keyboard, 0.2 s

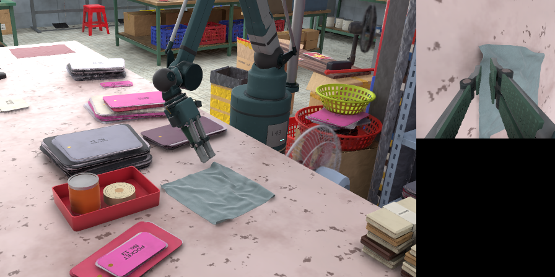R 10 711 1449, 49 84 -22, 58 -51 -64, 18. Camera 1515, 1 41 91, 100 -3 0

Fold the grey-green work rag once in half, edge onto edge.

> a15 r20 k1 q1 j8
